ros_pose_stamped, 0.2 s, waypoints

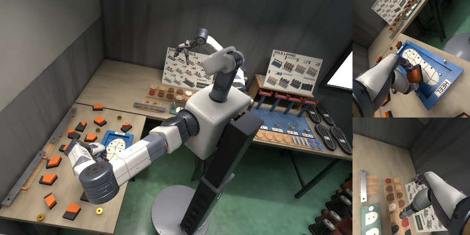R 538 -317 377, 0 0 -100, 100 0 0, 96, tips 15 -12 123, 21 106 124, 4 106 125, -13 107 122, -28 104 102. L 349 419 99, 0 0 -100, -34 94 0, 32, tips 15 -20 124, 24 -65 125, 7 -69 125, -10 -42 56, -22 -42 51. Camera -276 712 1066, 43 -59 -68, -70 -70 16
right_pose: {position: {x: 0.5380, y: -0.3173, z: 0.3771}, orientation: {x: -0.707, y: -0.707, z: 0.000, w: 0.000}}
right_gripper: {position: 0.0960}
right_thumb: {thumb_x: 0.0149, thumb_y: -0.0119, thumb_z: 0.1231}
right_index: {index_x: 0.0211, index_y: 0.1056, index_z: 0.1242}
right_middle: {middle_x: 0.0039, middle_y: 0.1062, middle_z: 0.1253}
right_ring: {ring_x: -0.0126, ring_y: 0.1067, ring_z: 0.1216}
right_little: {little_x: -0.0281, little_y: 0.1044, little_z: 0.1022}
left_pose: {position: {x: 0.3486, y: 0.4186, z: 0.0985}, orientation: {x: -0.172, y: 0.985, z: 0.000, w: 0.000}}
left_gripper: {position: 0.0317}
left_thumb: {thumb_x: 0.0151, thumb_y: -0.0204, thumb_z: 0.1243}
left_index: {index_x: 0.0237, index_y: -0.0652, index_z: 0.1252}
left_middle: {middle_x: 0.0068, middle_y: -0.0690, middle_z: 0.1249}
left_ring: {ring_x: -0.0104, ring_y: -0.0422, ring_z: 0.0559}
left_little: {little_x: -0.0220, little_y: -0.0419, little_z: 0.0509}

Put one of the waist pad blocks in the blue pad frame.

left_pose: {position: {x: 0.3476, y: 0.4076, z: 0.0996}, orientation: {x: -0.085, y: 0.996, z: 0.000, w: 0.001}}
left_gripper: {position: 0.0172}
left_thumb: {thumb_x: 0.0159, thumb_y: -0.0382, thumb_z: 0.1203}
left_index: {index_x: 0.0225, index_y: -0.0566, index_z: 0.1226}
left_middle: {middle_x: 0.0064, middle_y: -0.0613, middle_z: 0.1222}
left_ring: {ring_x: -0.0106, ring_y: -0.0422, ring_z: 0.0558}
left_little: {little_x: -0.0216, little_y: -0.0419, little_z: 0.0508}
